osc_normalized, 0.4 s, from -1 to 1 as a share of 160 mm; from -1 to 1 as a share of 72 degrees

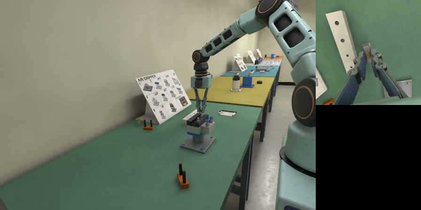R 470 -359 82, 0 0 -100, -100 -7 0, 13. Base. Camera 115 488 400, 58 -76 -30, -80 -59 -8

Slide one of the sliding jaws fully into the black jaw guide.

[-0.131, 0.255, 0.260, -0.001, -0.001, -0.025, 1.00, 0.000, 0.000, 0.000]
